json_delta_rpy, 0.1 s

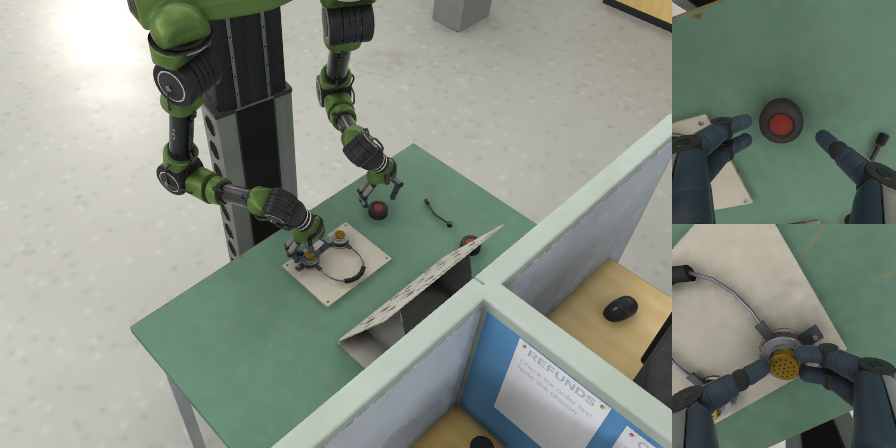R 316 -50 884, 0 0 -100, -34 -94 0, 25, tips 0 -22 130, 12 18 131, -12 22 131. L 253 233 905, 0 0 -100, 18 98 0, 68, tips 0 43 143, 12 -42 144, -12 -42 144. Base. Camera 1346 -614 2307, -57 36 -74, 53 85 0

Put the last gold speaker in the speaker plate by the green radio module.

{"right": {"grip": 0.13}}
